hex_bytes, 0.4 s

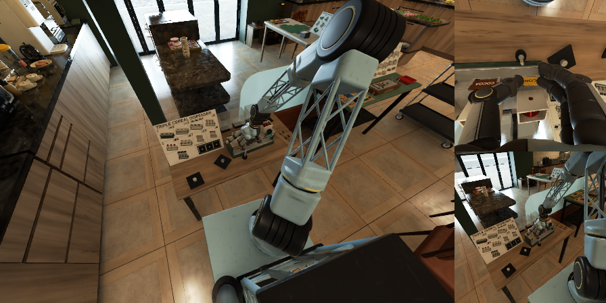R 118 778 640, -19 98 4, -91 -16 -39, 25, tips 0 -25 176, 30 23 178, 0 23 178, -30 125 157. Base. Camera 938, 0 80 60, 100 0 0

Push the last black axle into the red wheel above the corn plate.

7F47D77FB5AB806843D50800800800800800800800800800800800800800800800
